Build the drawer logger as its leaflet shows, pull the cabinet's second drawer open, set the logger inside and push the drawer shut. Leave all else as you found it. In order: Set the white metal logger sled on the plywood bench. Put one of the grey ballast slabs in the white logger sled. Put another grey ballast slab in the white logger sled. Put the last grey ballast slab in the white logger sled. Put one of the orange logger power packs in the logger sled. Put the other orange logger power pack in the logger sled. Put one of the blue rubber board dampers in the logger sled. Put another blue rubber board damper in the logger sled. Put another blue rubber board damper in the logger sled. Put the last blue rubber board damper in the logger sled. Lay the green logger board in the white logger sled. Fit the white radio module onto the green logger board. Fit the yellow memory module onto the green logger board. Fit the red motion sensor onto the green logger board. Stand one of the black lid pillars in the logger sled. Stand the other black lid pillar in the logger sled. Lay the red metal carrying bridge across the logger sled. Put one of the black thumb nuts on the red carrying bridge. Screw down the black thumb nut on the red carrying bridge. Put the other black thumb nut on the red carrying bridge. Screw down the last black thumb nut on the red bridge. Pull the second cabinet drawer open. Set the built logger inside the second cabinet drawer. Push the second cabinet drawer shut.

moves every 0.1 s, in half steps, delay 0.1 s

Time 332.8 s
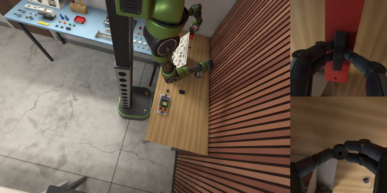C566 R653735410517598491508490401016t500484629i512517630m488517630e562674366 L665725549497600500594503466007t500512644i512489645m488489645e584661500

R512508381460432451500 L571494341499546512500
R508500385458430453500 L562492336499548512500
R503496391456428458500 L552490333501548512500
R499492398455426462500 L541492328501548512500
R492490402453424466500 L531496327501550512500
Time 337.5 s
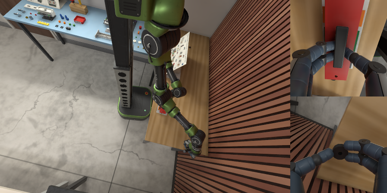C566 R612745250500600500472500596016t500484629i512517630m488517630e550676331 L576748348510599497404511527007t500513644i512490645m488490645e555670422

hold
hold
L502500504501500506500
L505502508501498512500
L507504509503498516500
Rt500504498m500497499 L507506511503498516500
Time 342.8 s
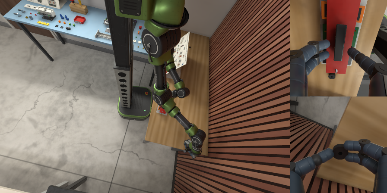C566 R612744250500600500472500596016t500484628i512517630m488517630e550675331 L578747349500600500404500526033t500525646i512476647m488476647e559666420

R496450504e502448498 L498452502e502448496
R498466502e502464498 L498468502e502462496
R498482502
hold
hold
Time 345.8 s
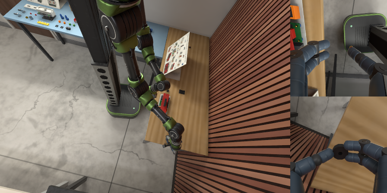C566 R575735260500600500468500595016t500484628i512517630m488517630e510667339 L541738357501600500403501523033t500525646i512476647m488476647e519659428

R507484620500470500500 L584452552493468490500
R511490646500462500500 L599442567491460489500
R514498659500460500500 L606436578489456487500
R514508667500458500500 L609434590491452485500
R513514670502456500500 L606436600491450485500
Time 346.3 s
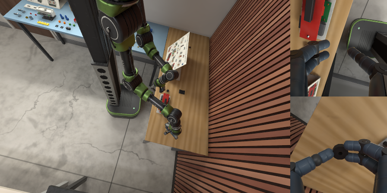C566 R577734285500600500449500586016t500484628i512517630m488517630e501671351 L558729368508600495400508499033t500525646i512476647m488476647e520663438

R511518672502456500500 L600438611491448485500
R509520672502456498500 L591438618491448485500
R509522670502456498500 L579436622493448484500
R510522668502456498500 L567432625493448484500
R512522666502458500500 L554430630493448484500
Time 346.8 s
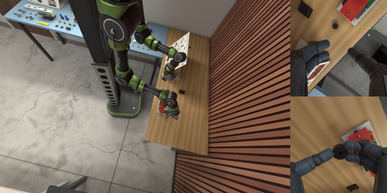C566 R580738318500600499425500567016t500484628i512517630m488517630e487672361 L578716390520598494408516464033t500525646i512476647m488476647e517668453

R516524665502458500500 L544426635493448484500
R514534665502458500500 L530424638493448484500
R514542663502458500500 L520420641495448484500
R511548654502460498500 L506418640495448484500
R512550639502464498500 L494418639495446484500
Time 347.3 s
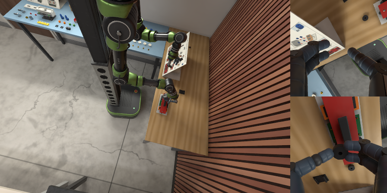C566 R583744351499600499409500542016t500484628i512517630m488517630e482672361 L586701418532595498429522433033t500525646i512476647m488476647e508671465

R510548608502472500500 L482420638495446482500
R506544576502480500500 L474424636495444482500
R503530544 L463430629495446484500
L459438617495450484500
R501504508 L459452593497460488500
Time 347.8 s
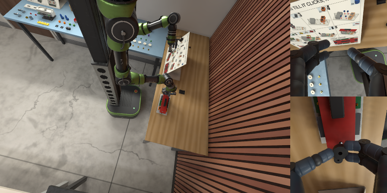C566 R584753369500600499404500527016t500484628i512517630m488517630e486672360 L583685445541591507462524411033t500525646i512476647m488476647e494672471

L467464567497470490500
Rt500503499i500496498 L479480538500482494500
L489490519
hold
hold
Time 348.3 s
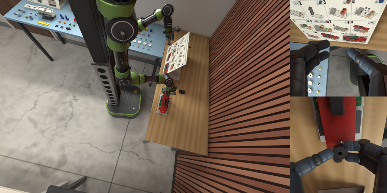C566 R584753370500600500404500526016t500483629i512516630m488517630e486672360 L578680456544589512478524405033t500525646i512476647m488476647e484671472

R498500500
hold
hold
hold
R498500498 L496500498
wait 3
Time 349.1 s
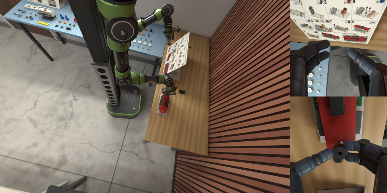C566 R584753370500600500404500527016t500483629i512516630m488517630e486672360 L578680456544589513479524405033t500525646i512476647m488476647e483671472

R494504494504500500500
R491508491508500499500i500498499
R491508491
hold
hold
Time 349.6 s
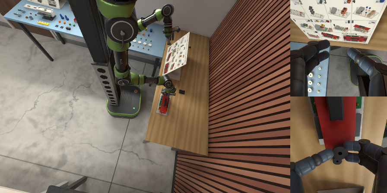C566 R583755368500600503404499527016t500483629i512516630m488517630e485672360 L577680456544589513479524405033t500525646i512476647m488476647e483671472

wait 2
R498502500
R498506498
R498508498
R498508498
hold
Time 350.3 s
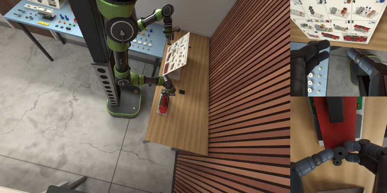C566 R583756368500600503404499527016t500483629i512516630m488517630e485672360 L578680456544589513479524405033t500525646i512476647m488476647e483671472

hold
R498504498
hold
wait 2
R496504498
hold
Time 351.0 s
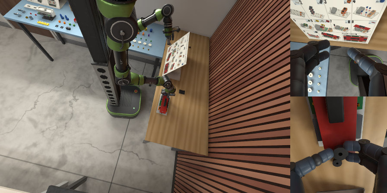C566 R583756368500600503404499527016t500484629i512516629m488517630e486672360 L577680456544589513479524405033t500525646i512476647m488476647e483671472

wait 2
R496504496500536504500t500505498i500497500m500494498
R496504496500572504500t500506497
R496502498500610504500
R496502498498632504500
R496502498498644504500
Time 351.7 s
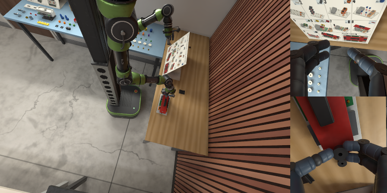C566 R583757368499600504416497554015t500484628i512515630m488517630e489672360 L577680456544589513479524405033t500525646i512476647m488476647e483671472

R496502498498650504500
R496502498498652504500
R496502500498652504500
R496500500498652504500
R496500500498652504500
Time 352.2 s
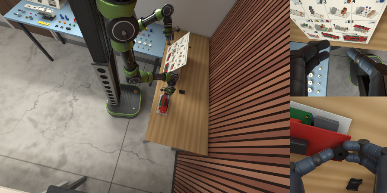C566 R583757368502600505511495599015t500484628i512515630m488517630e506670364 L577680456544589513479524405033t500525646i512476647m488476647e483671472

R496500502498652502500
R498500502498652502500
R498500502500652504500
R498500502500652504500
R498500502500652504500
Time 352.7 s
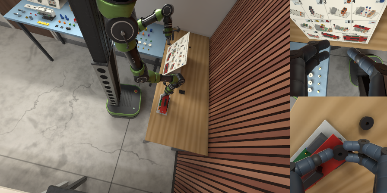C566 R582757369505600502592495540015t500484628i512515630m488516630e517668364 L577680456544589513479524405033t500525646i512476647m488476647e483671472

R498500502500652502500
R498500502502652502500
R498500504502654502500
R498500502502654502500
R500500502502654500500
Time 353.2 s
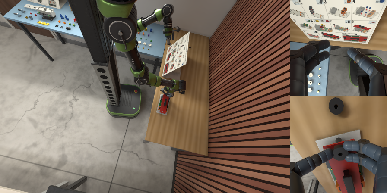C566 R583757369504600496580495441015t500484628i512515630m488517630e513669360 L577680456544589513479524405033t500525646i512476647m488476647e483671472

R500500502502652500500
R500500502502652500500
R500500500504652500500
R500500500504654498500
R500500500502654498500
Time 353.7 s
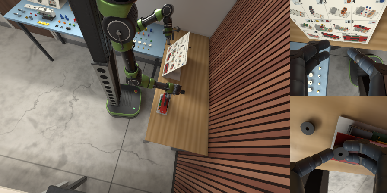C566 R583757369499600495489495401015t500484628i512515630m488517630e499671360 L577680456544589513479524405033t500525646i512476647m488476647e483671472

R500500500502652498500
R498500500502642496500
R498502500502628496500t500504498
R498502500502594496500t500502499i500499499m500498499
Rt500499500i500501500m500501500
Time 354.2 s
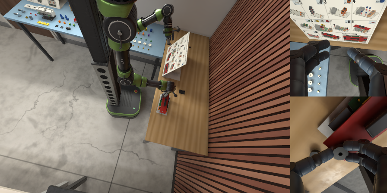C566 R583757369495600497415494447015t500484628i512515630m488517630e489672360 L578680456544589513479524405033t500525646i512476647m488476647e483671472

R498500502500524496500t500498500i500502500m500502500
Rt500497500i500503500m500503500
Rt500496500i500504500m500504500
Rt500495500i500506500m500505500
Rt500496501i500506501
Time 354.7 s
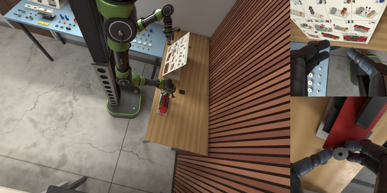C566 R583757369496600499405496469022t500481628i512519630m488520631e487672360 L578680456544589513479524405033t500525646i512476647m488476647e483671472

Rt500497501m500502500
Ri500501500
R498500500500498500500
R498496500500470502500t500499501
R498492500500434502500
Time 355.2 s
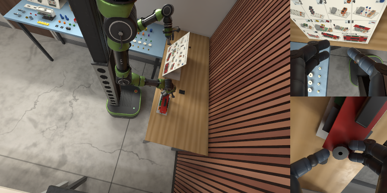C566 R583757369496600498405496468030t500477629i512524630m488523631e487672360 L577680456544589513479524405033t500525646i512476647m488476647e483671472

R498490500500398500500t500499501
R498490502502370500500
R498490504502356498500
R498492504504348498500
R502494500504344498500t500500499i500501501
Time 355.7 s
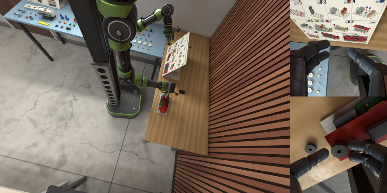C566 R582756369497600495444494417030t500476630i512522630m488523631e492672360 L577680456544589513479524405033t500525646i512476647m488476647e483671472

R500498500504344502500
R498498498502344502500
R496498498500344502500
R494498498500344502500
R494496498498346502500
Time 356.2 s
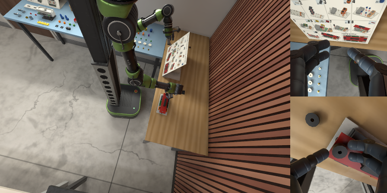C566 R583755369504600496556495417030t500476629i512523631m488523630e510670360 L578680456544589513479524405033t500525646i512476647m488476647e483671472

R494496498498346504500
R496498498498346504500
R498498496498346504500
R500498496498346502500
R498496496498346502500
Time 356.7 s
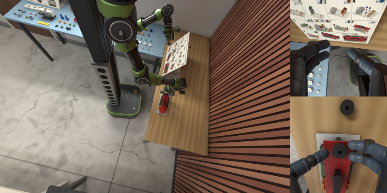C566 R582755369505600501600495499030t500476629i512523631m488523630e517668362 L577680456544589513479524405033t500525646i512476647m488476647e483671472

R498496496498344500500
R498498496498344500500
R500498498498344500500
R500498498498344500500
R500498498498346498500
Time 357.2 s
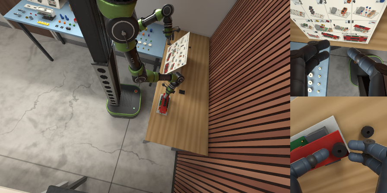C566 R583755368502600505539495592030t500476629i512523631m488523630e508670365 L577680456544589513479524405033t500525646i512476647m488476647e483671472

R500498498498346498500
R500498500498346498500
R500500502498344498500
R500504502500344496500
R502506502502354496500
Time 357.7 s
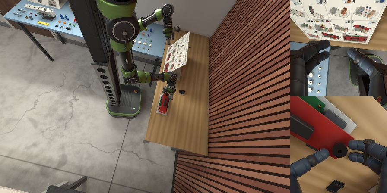C566 R583755368495600503437495578030t500476629i512523631m488523630e493672361 L577680456544589513479524405033t500525646i512476647m488476647e483671472

R502508502502368496500
R504506502502398494500
R502502500502438494500
R502500500
Rt500500501
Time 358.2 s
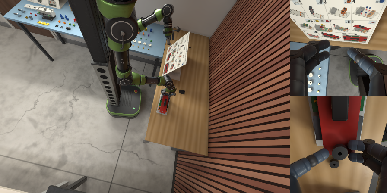C566 R583757369495600500401495516030t500476629i512523631m488523630e488672360 L578680456544589513479524405033t500525646i512476647m488476647e483671472

hold
hold
hold
hold
R496498498
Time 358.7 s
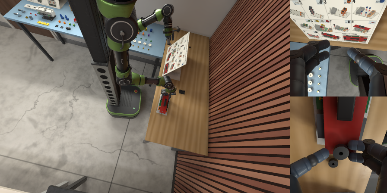C566 R584757369496600501401496512030t500476630i512523631m488523630e487672360 L578680456544589513479524405033t500525646i512476647m488476647e483671472

R494496498t500505500i500496500m500496500
R494496498t500512500i500488500m500488500
Rt500505500i500497500m500497500
Rt500503498i500498499m500498499
Rt500504496i500498498m500498498
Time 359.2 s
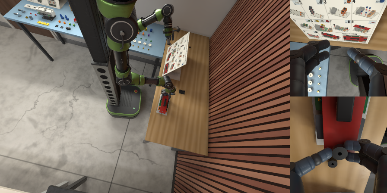C566 R583756369496600501401496512019t500482631i512517631m488518631e487672360 L577680456544589513479524405033t500525646i512476647m488476647e483671472

Rt500506495i500496497m500495497
R496498500500506500500m500496498
R496498498500534500500t500504498i500498499
R496498498500568500500t500504499i500498500m500497499
R496498498500604500500i500498500m500496499
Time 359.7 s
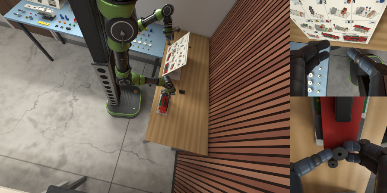C566 R583757368496600501401496516017t500482628i512516629m488517630e487672360 L578680456544589513479524405033t500525646i512476647m488476647e483671472

R496496496498630500500t500506498
R496498496498646500500t500507497i500497499
R496498496496654498500i500498499m500496498
R496498496496656498500
R494496498496656500500
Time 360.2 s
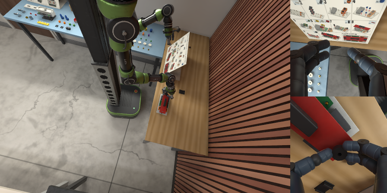C566 R583757368497600505447494585016t500483629i512515630m488517630e495672362 L578680456544589513479524405033t500525646i512476647m488476647e483671472

R494496498498654500500i500497499m500494498
R494496498498654502500t500506497
R494496498498654502500
R494498498498654502500
R494498498500654502500
